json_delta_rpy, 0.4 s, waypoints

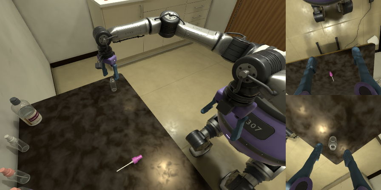R 557 -570 109, 0 0 -100, 50 -86 0, 60. L 372 -57 189, 0 0 -100, 0 100 0, 100. Camera 702 32 578, -34 -60 -73, -86 51 -1

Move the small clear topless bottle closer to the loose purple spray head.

{"right": {"position": {"x": 0.5, "y": 3.9, "z": -44.8}, "rotation": {"roll": 0.1, "pitch": -0.1, "yaw": 0.0}, "grip": 0.54}, "left": {"position": {"x": 0.1, "y": -0.3, "z": 0.0}}}
